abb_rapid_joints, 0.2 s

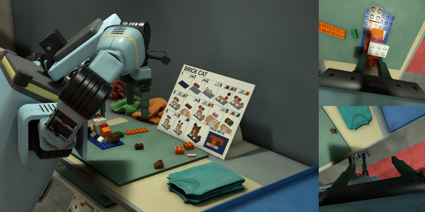R joints 28 125 47 119 -39 101 -129, 317 -294 1139, 0 0 -100, 0 -100 0, 110. L joints 132 77 -90 135 -82 95 -21, 366 323 902, 0 0 -100, -98 -18 0, 31. Torso joints 326. Base. Camera -165 -1648 1613, 36 88 -31, 92 -38 -1
T_ROB_R: MoveAbsJ [27.7,124.8,46.8,119.0,-39.2,101.2,-129.0], vmax, fine, tool0;
T_ROB_R: g_MoveTo 110.0;
T_ROB_L: MoveAbsJ [132.4,76.6,-89.9,135.1,-81.5,95.3,-20.8], vmax, fine, tool0;
T_ROB_L: g_MoveTo 31.0;
Set_torso [326.2];
Set_base [0.0,0.0,0.0];

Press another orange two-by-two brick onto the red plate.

T_ROB_R: MoveAbsJ [27.5,125.1,46.8,118.9,-39.2,101.1,-129.0], vmax, fine, tool0;
T_ROB_L: MoveAbsJ [131.4,76.8,-90.4,135.0,-82.8,94.5,-21.2], vmax, fine, tool0;
T_ROB_L: g_MoveTo 21.0;
Set_base [0.0,0.1,0.0];
